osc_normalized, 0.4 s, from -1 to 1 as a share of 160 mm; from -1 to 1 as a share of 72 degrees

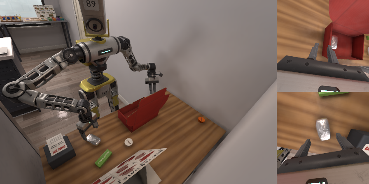R 330 -317 877, 6 2 -100, 26 -97 0, 86. L 402 221 934, 49 -34 -81, -23 -94 25, 30. Base. Camera 806 -519 1567, -47 63 -61, 76 65 8

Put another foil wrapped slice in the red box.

[0.031, -0.015, -0.129, 0.000, 0.000, -0.016, -0.56, 0.000, 0.000, 0.000, 0.000, 0.000, 0.000, 0.46, 0.000, 0.000, 0.000]
